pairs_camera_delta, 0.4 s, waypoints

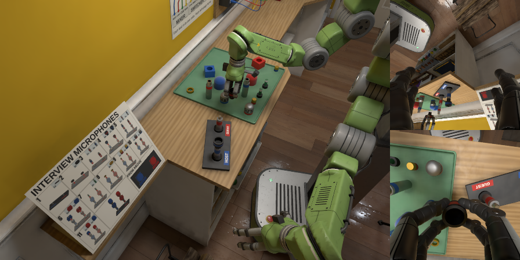R 160 -160 1181, 0 65 76, -36 71 -60, 12, tips 19 -15 145, 18 13 145, -18 15 145, -18 -14 145. L 189 276 773, -18 21 96, -94 26 -23, 126, tips 18 74 147, 18 -74 147, -18 -74 147, -18 74 147. Base. Camera 946, 0 -65 -76

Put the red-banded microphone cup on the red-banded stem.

R: position x=-38 y=+47 z=-40 rotation rx=-0.5 ry=-4.4 rz=-4.9 grip=-12 thumb thumb_x=-1 thumb_y=+20 thumb_z=-9 index index_x=+1 index_y=-26 index_z=-13 middle middle_x=+1 middle_y=-29 middle_z=-15 ring ring_x=+1 ring_y=+27 ring_z=-14 | L: position x=+0 y=+0 z=+0 | base forward=+0 left=+0 turn_left=+0.0
